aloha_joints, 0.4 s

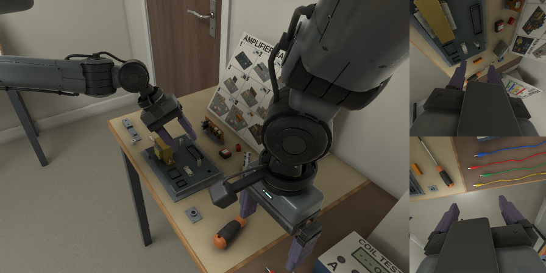R joints -47 108 3 126 -45 -14 128, 273 -416 230, 0 0 -100, 0 -100 0, 94. L joints -25 -8 -26 106 1 -57 80, 332 -41 125, 37 -40 -84, 80 -32 50, 50. Torso joints 685. Base. Camera 47 -577 630, 43 65 -63, 84 -55 0
[-0.430, -0.135, -0.454, 1.850, 0.025, -0.997, 1.400, 0.54, -0.824, 1.877, 0.059, 2.195, -0.790, -0.242, 2.236, 1.00, 0.685, 0.000, 0.000, 0.000]

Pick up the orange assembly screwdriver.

[-0.461, -0.144, -0.273, 1.843, -0.432, -0.788, 1.472, 0.54, -0.821, 1.877, 0.058, 2.197, -0.792, -0.241, 2.237, 1.00, 0.684, 0.000, 0.000, 0.000]
